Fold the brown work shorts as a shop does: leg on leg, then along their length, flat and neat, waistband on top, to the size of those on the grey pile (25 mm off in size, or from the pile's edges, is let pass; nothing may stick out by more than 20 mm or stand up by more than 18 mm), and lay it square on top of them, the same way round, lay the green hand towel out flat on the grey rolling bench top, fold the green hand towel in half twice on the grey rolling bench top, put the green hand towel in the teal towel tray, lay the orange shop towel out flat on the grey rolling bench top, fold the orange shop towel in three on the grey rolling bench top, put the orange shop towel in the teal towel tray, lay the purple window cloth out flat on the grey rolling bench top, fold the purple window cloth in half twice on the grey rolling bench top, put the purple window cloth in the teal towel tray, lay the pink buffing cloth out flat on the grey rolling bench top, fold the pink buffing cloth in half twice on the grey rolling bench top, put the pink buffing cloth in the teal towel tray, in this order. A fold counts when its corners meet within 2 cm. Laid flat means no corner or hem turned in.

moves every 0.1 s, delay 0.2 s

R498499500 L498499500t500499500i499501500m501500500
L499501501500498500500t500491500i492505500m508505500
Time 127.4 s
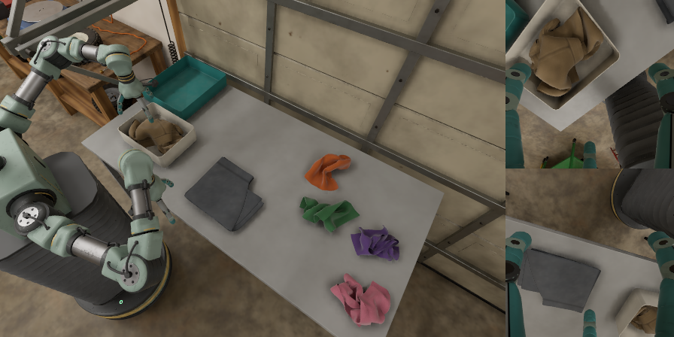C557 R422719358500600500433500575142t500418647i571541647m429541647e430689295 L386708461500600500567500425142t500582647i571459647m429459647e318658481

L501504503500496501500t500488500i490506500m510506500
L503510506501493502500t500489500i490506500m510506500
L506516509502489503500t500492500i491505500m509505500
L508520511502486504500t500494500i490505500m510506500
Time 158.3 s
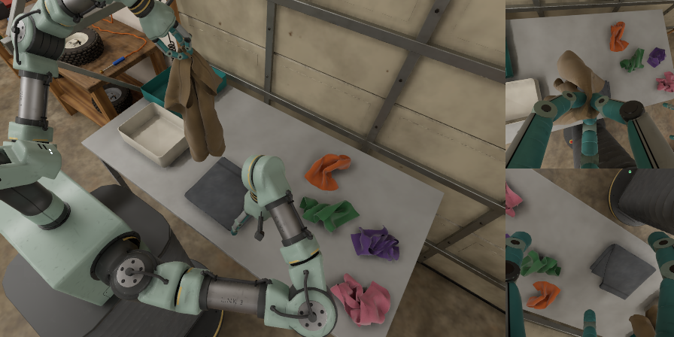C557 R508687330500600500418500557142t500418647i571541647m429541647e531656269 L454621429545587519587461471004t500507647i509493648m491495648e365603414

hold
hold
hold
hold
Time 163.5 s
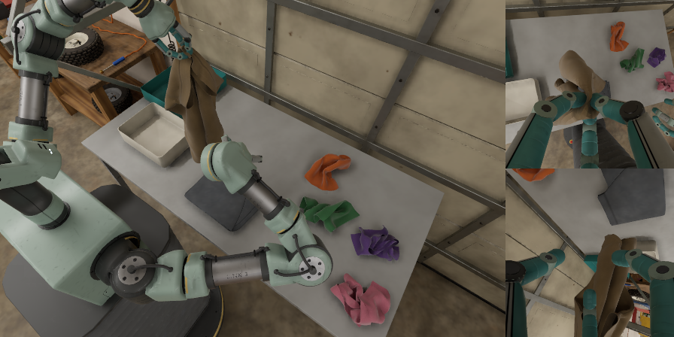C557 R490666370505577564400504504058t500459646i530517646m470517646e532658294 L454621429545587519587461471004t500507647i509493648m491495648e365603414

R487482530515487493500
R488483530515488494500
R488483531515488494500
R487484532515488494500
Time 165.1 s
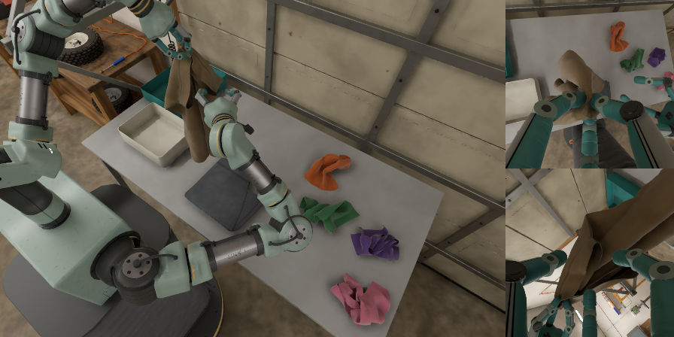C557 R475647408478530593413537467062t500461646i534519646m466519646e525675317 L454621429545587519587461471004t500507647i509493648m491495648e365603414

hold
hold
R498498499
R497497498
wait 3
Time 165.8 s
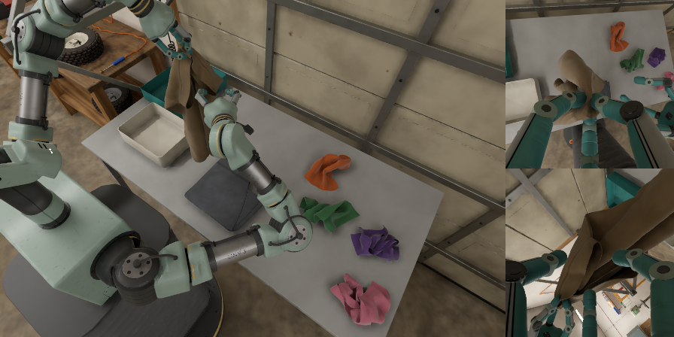C557 R474647408478530593413537467062t500461646i534519646m466519646e525675317 L454621429545587519587461471004t500507647i509493648m491495648e365603414

hold
hold
hold
hold
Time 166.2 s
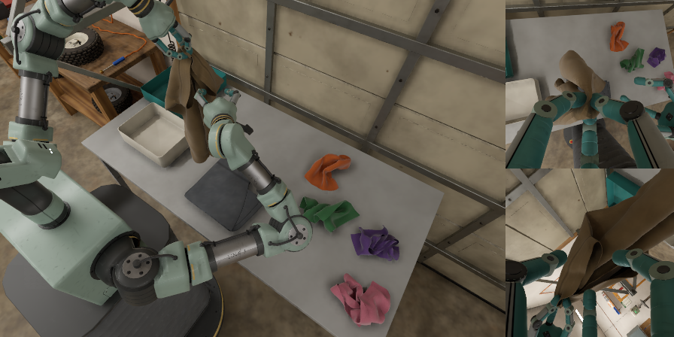C557 R474647408478530593413537467062t500461646i534519646m466519646e525675317 L454621429545587519587461471004t500507647i509493648m491495648e365603414

hold
R496501503t500494500i505503500m495503500
R493503507500499500500
R490507513
R489509518
R488511524
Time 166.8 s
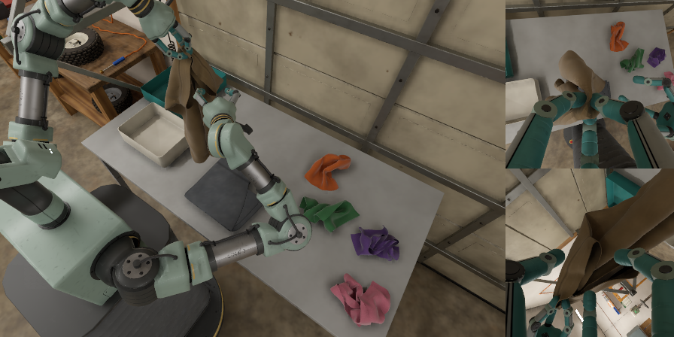C557 R473648409477530593413537466071t500456646i537522646m462522646e524676319 L454621429545587519587461471004t500507647i509493648m491495648e365603414

R488511527
R490509528
R492508526
R495505521
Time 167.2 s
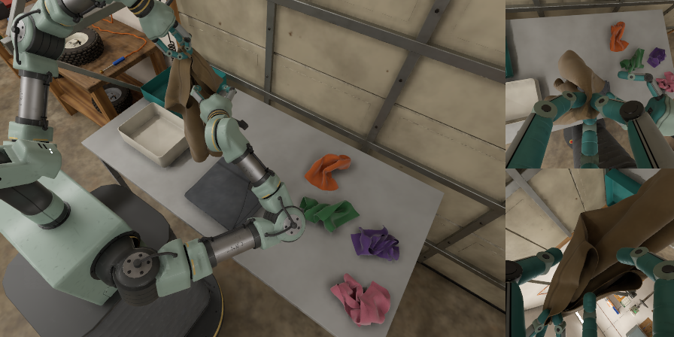C557 R469652418477530592413537466073t500455646i538522646m462522646e520678326 L454621429545587519587461471004t500507647i509493648m491495648e365603414

R497504515
R499501507
hold
R499499499
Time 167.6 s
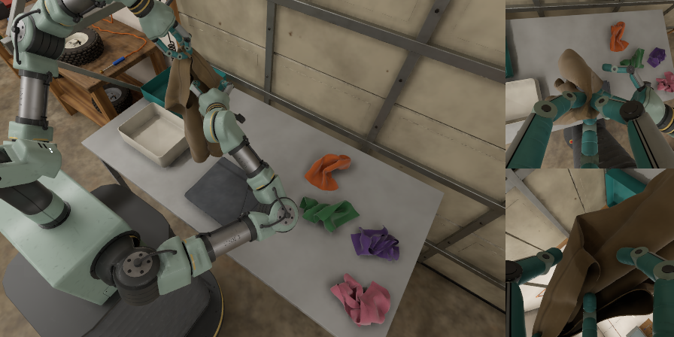C557 R468655426477530592413537466073t500455646i539522646m461522646e518680331 L454621429545587519587461471004t500507647i509493648m491495648e365603414

hold
hold
hold
hold
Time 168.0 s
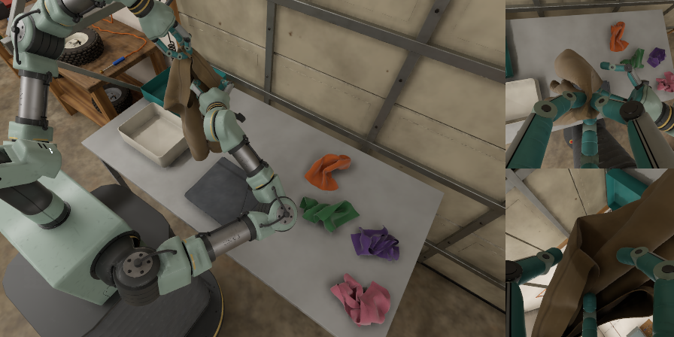C557 R468655427477530593413537466073t500455646i539522646m461522646e518680331 L454621429545587519587461471004t500507647i509493648m491495648e365603414

hold
hold
hold
hold
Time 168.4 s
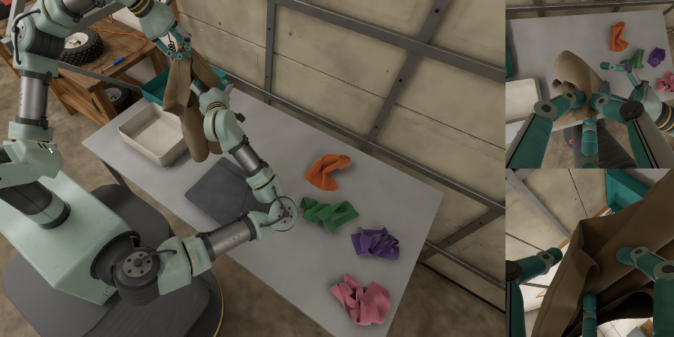C557 R468655427477530593413537466073t500455646i539522646m461522646e518680331 L454621429545587519587461471004t500507647i509493648m491495648e365603414

hold
hold
hold
hold
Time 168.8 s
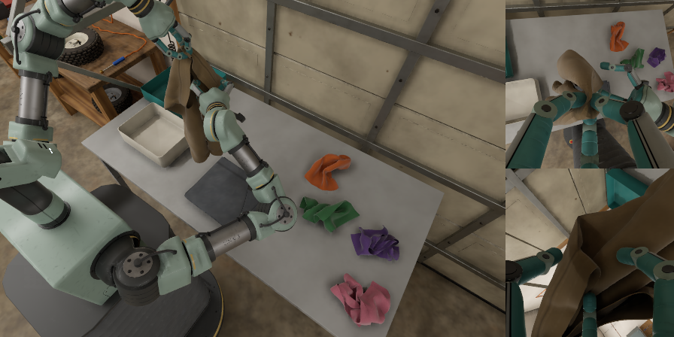C557 R468655427477530593413537466073t500455646i539522646m461522646e518680331 L454621429545587519587461471004t500507647i509493648m491495648e365603414

hold
hold
hold
hold
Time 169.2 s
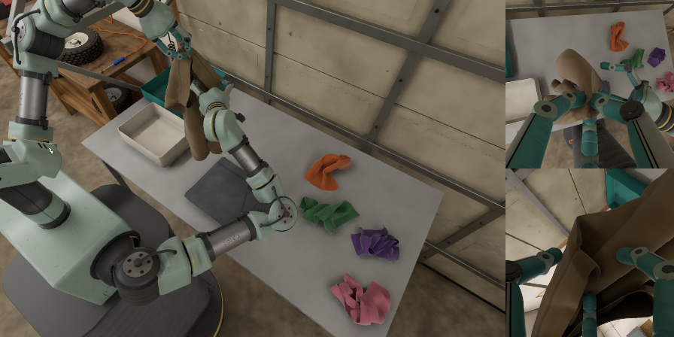C557 R468655427477530593413537466073t500455646i539522646m461522646e518680331 L454621429545587519587461471004t500507647i509493648m491495648e365603414

hold
hold
hold
hold
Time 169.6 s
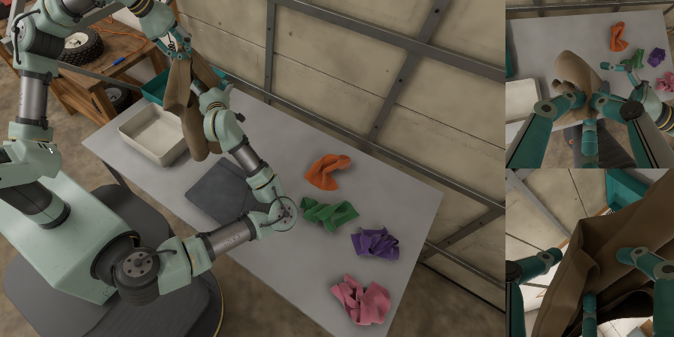C557 R468655427477530593413537466073t500455646i539522646m461522646e518680331 L454621429545587519587461471004t500507647i509493648m491495648e365603414

hold
hold
hold
hold
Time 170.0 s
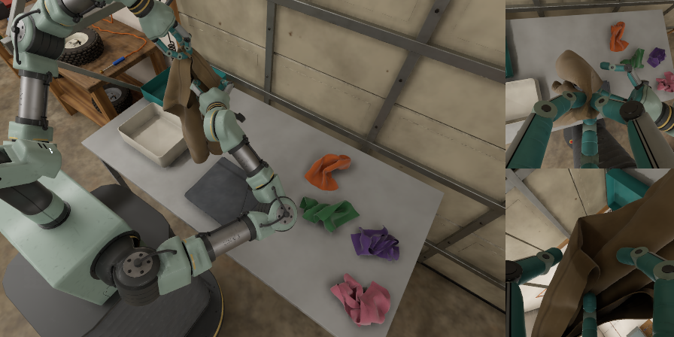C557 R468655427477530593413537466073t500455646i539522646m461522646e518680331 L454621429545587519587461471004t500507647i509493648m491495648e365603414

hold
hold
hold
hold
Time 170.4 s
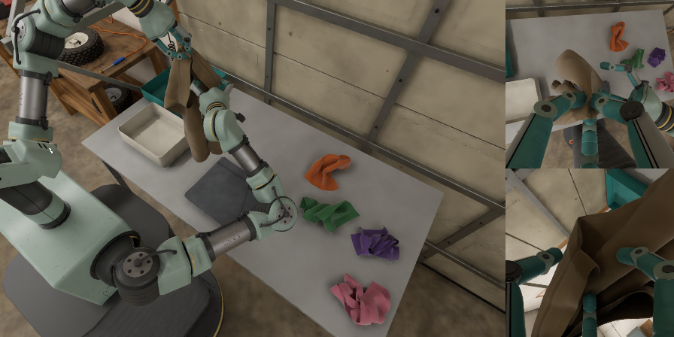C557 R468655427477530593413537466073t500455646i539522646m461522646e518680331 L454621429545587519587461471004t500507647i509493648m491495648e365603414

hold
hold
hold
hold
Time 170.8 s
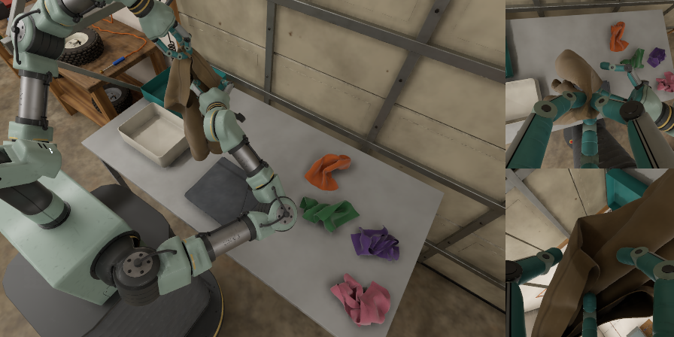C557 R468655427477530593413537466073t500455646i539522646m461522646e518680331 L454621429545587519587461471004t500507647i509493648m491495648e365603414

hold
hold
hold
hold
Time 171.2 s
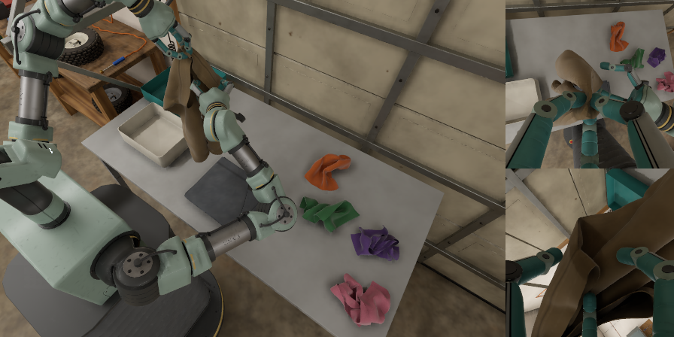C557 R468655427477530593413537466073t500455646i539522646m461522646e518680331 L454621429545587519587461471004t500507647i509493648m491495648e365603414

hold
Rt500501500i499499500m501499500
Rt500505500i496498500m504498500
hold
Rt500504500i496498500m504498500
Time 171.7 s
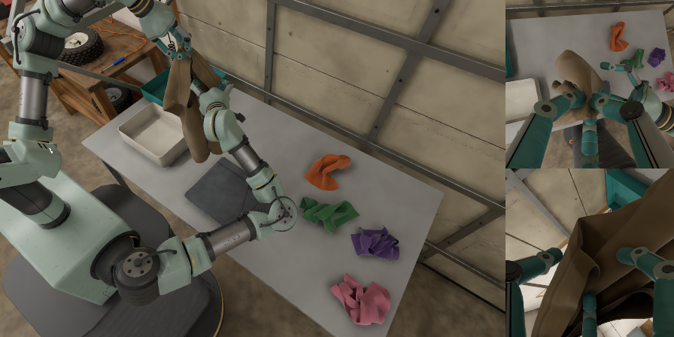C557 R468655427477530593413537466071t500457646i538522646m462522646e518680331 L454621429545587519587461471004t500507647i509493648m491495648e365603414

Rt500504500i496498500m504498500
Rt500504500i496497500m504497500
Rt500504500i496497500m504497500
Rt500504500i496497500m504497500
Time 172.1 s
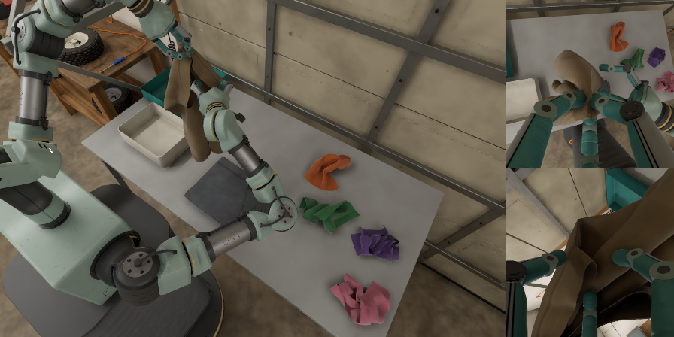C557 R468655427477530593413537466060t500462646i533519647m467519647e518680331 L454621429545587519587461471004t500507647i509493648m491495648e365603414

Rt500504500i496498500m504498500
Rt500504500i496498500m504498500
Rt500504500i496498500m504498500
Rt500504500i496498500m504498500
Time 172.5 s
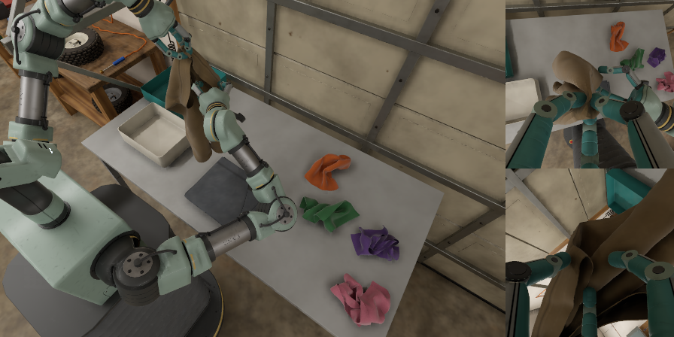C557 R468655427477530593413537466050t500467646i528516647m471517647e518680331 L454621429545587519587461471004t500507647i509493648m491495648e365603414

Rt500504500i496498500m504498500
Rt500504500i496498500m504498500
Rt500504500i496498500m504498500
Rt500504500i496498500m504497500
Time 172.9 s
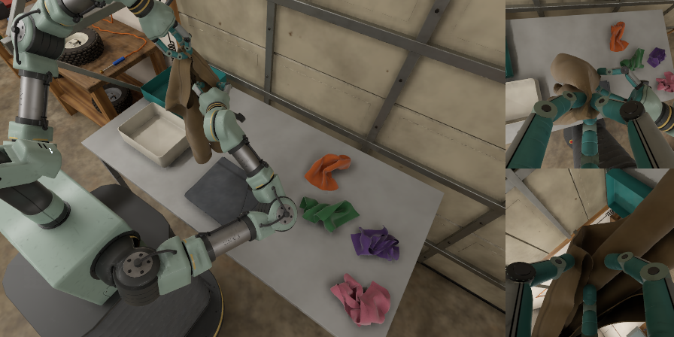C557 R468655427477530593413537466040t500472646i524514646m475514647e518680331 L454621429545587519587461471004t500507647i509493648m491495648e365603414

Rt500504500i496498500m504497500
Rt500504500i496498500m504497500
Rt500504500i496497500m505498500
Rt500504500i496497500m505498500
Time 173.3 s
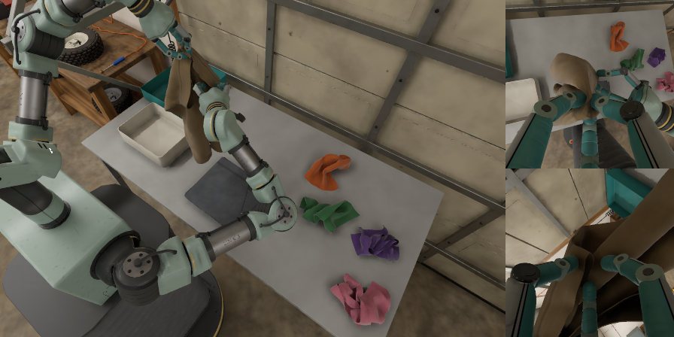C557 R468655427477530593413537466032t500476646i520512647m479512647e518680331 L454621429545587519587461471004t500507647i509493648m491495648e365603414

Rt500504500i496497500m505498500
Rt500504501i496498500m505497500
Rt500504501i495498500m505497500
Rt500505500i495498500m505497500
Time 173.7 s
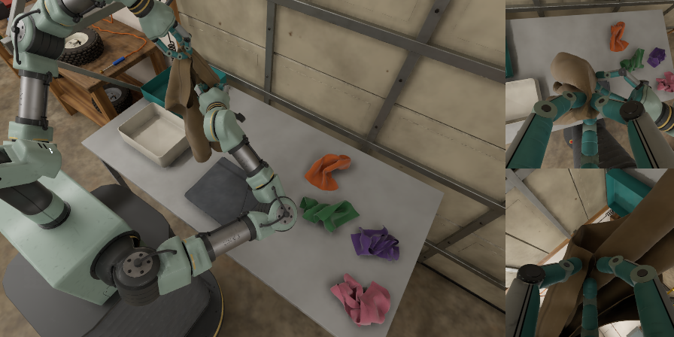C557 R468655427477530593413537466021t500481646i516509647m484510647e518680331 L454621429545587519587461471004t500507647i509493648m491495648e365603414

Rt500506500i495497500m505497500
Rt500506500i495497500m505497500
Rt500505500i495497500m505497500
Rt500506500i495497500m505496500
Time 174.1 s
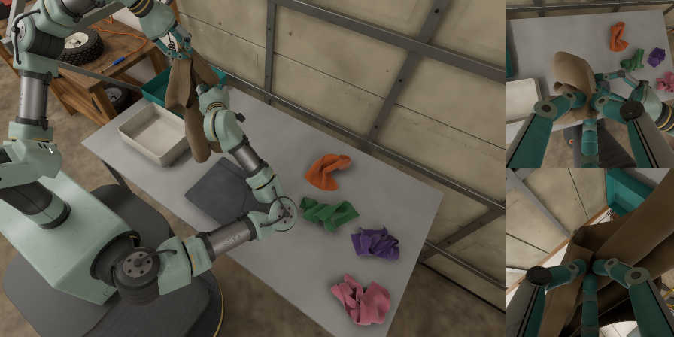C557 R468655427477530593413537466007t500488647i510506647m490506647e518680331 L454621429545587519587461471004t500507647i509493648m491495648e365603414

Rt500506499i495497499m506496499
Rt500507499i495497499m507496498
Ri494497499m506496498
Rt500503498i494497499m503497497
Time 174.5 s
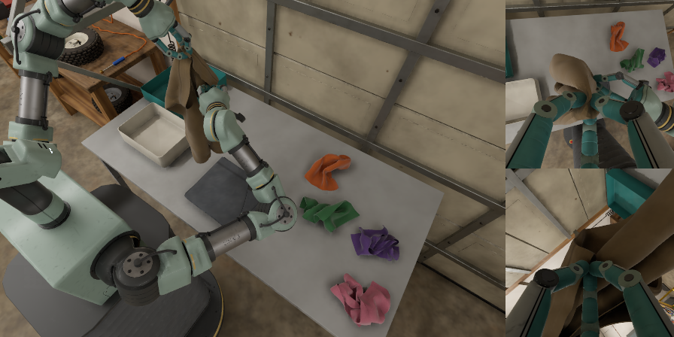C557 R468655427477530593413537466001t500491648i506504647m493505649e518680331 L454621429545587519587461471004t500507647i509493648m491495648e365603414

Rt500514493i486492491m517489489
Rt500526483i472484475m532480473
Rt500536473i463478458m542474456
Rt500536472i463479458m542474455
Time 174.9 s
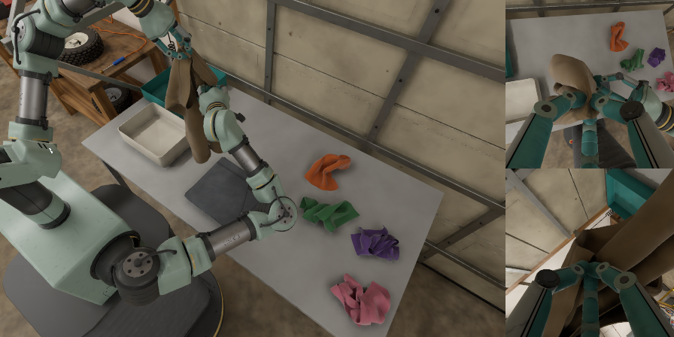C557 R468655427477530593413537466000t500493648i502502647m494506648e518680331 L454621429545587519587461471004t500507647i509493648m491495648e365603414

hold
hold
hold
hold
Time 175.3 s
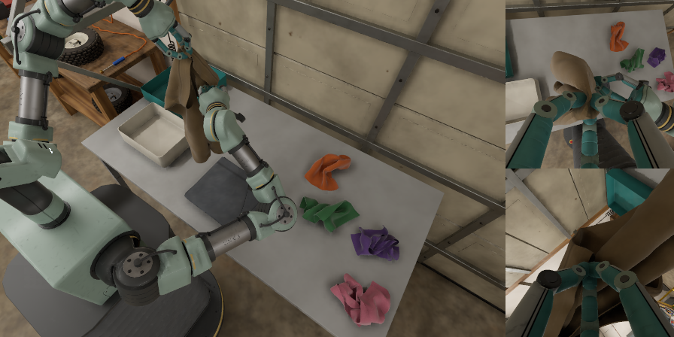C557 R468655427477530593413537466000t500494647i504501647m496502647e518680331 L454621429545587519587461471004t500507647i509493648m491495648e365603414

hold
hold
hold
hold
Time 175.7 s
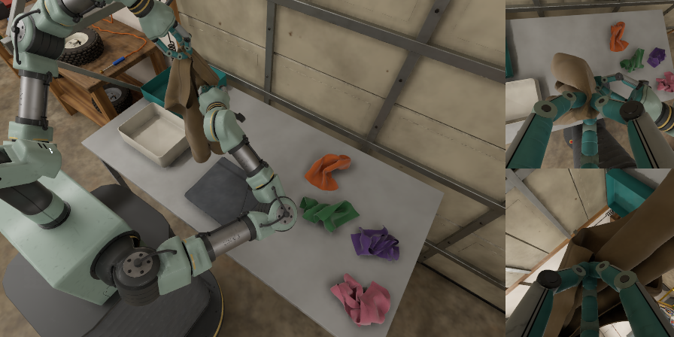C557 R468655427477530593413537466000t500494647i504501647m496502647e518680331 L454621429545587519587461471004t500507647i509493648m491495648e365603414

hold
hold
hold
hold
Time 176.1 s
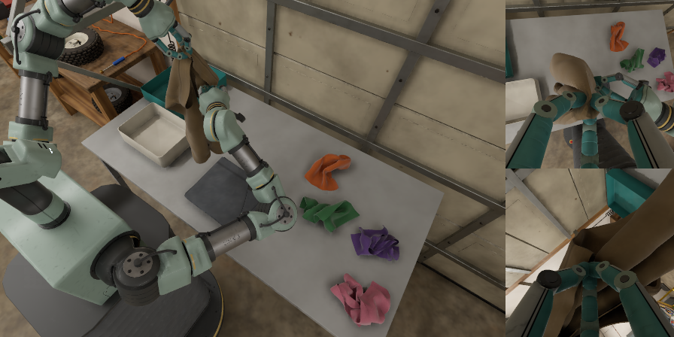C557 R468655427477530593413537466000t500494647i504501647m496502647e518680331 L454621429545587519587461471004t500507647i509493648m491495648e365603414

hold
hold
hold
hold
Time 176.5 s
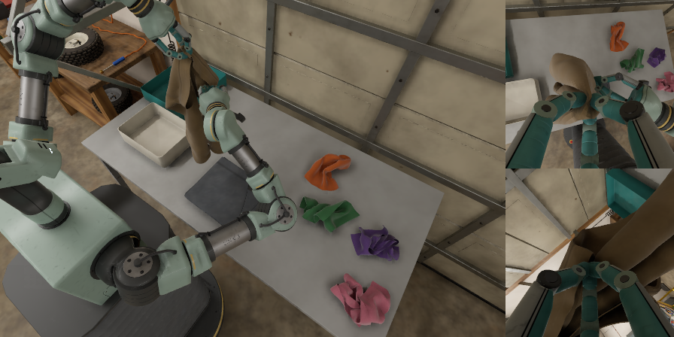C557 R468655427477530593413537466000t500494647i504501647m496502647e518680331 L454621429545587519587461471004t500507647i509493648m491495648e365603414

hold
hold
hold
hold
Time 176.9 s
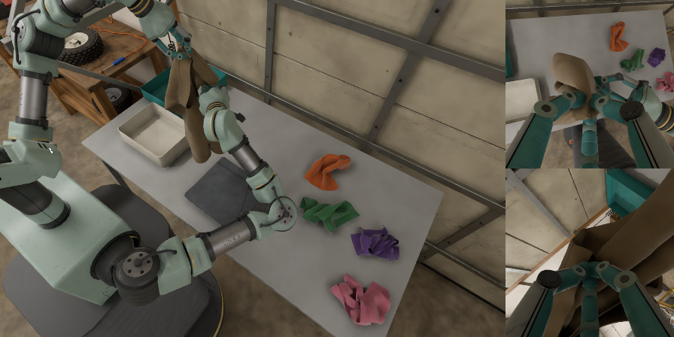C557 R468655427477530593413537466000t500494647i504501647m496502647e518680331 L454621429545587519587461471004t500507647i509493648m491495648e365603414

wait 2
R500496491t500529477i466482465m535480463 L498498499501500497500
R501494482t500507491i488495486m513492485 L498498499501500494500
R503490472t500480499i517512499m483510498 L497499499501500490500
R504487466t500475500i528518501m472516500 L497499498502500487500
R508486468t500476502 L497500498502500484500
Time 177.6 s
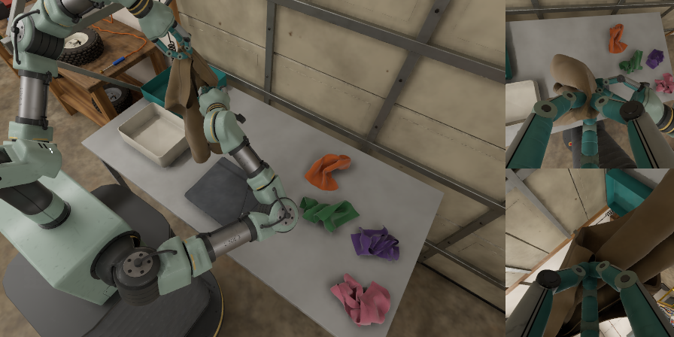C557 R468654424477530593413537466000t500494646i504501646m496503647e519680329 L454621430548586520586458471004t500507647i509493648m491495648e363604415

R512487473t500483501 L497500498503500482500
R515490478 L497500498502500481500
R516491480 L497500499502500480500
R515491481 L498500499502500480500
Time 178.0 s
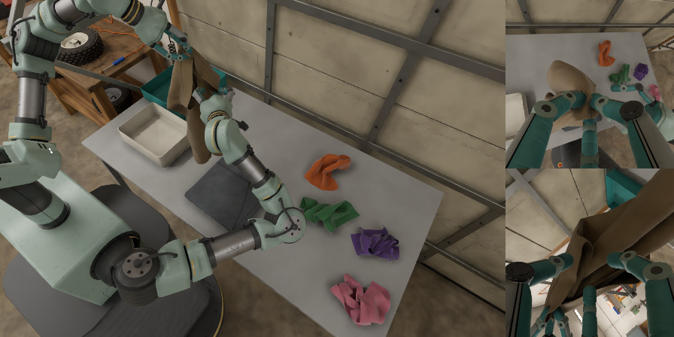C557 R472649412477530593413537467054t500465647i531518647m469518647e524677320 L454621429565573522576442469004t500507647i509493648m491495648e353613423

R515491483 L498500499503500480500
R513491485 L498500498503500481500
R511492487 L498500498503501481500
R508494489 L498500498502501482500
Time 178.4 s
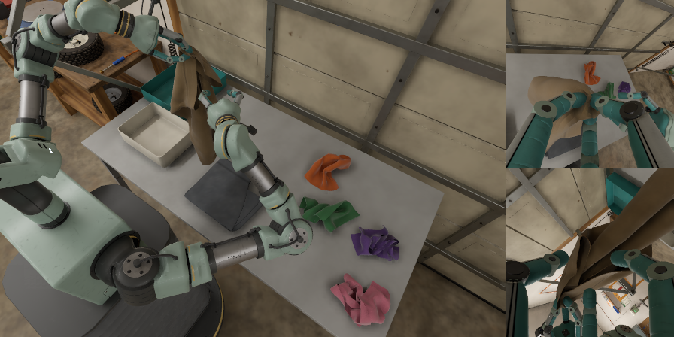C557 R478647406477530593413537466058t500463647i532518647m468518647e527676313 L454622430581554525559426468004t500507647i509493648m491495647e345623428

R506495491 L498500499502500483500
R503497494 L498500499502500487500
R502497496 L499499498502500490500
hold
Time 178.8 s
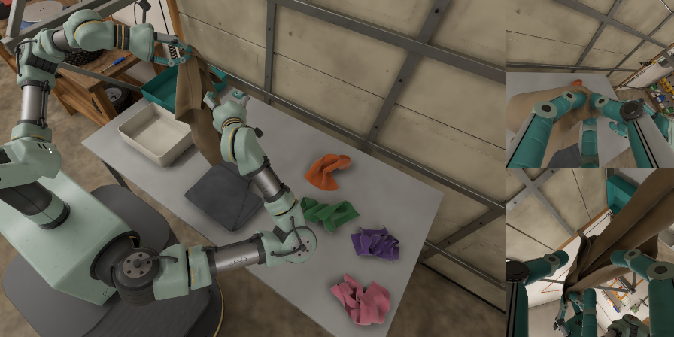C557 R481645403477530593413537466058t500463647i532518647m468519647e528675310 L454622429590537525544417465004t500507647i509492648m491495647e341631431

hold
L499498498500500499500
hold
hold
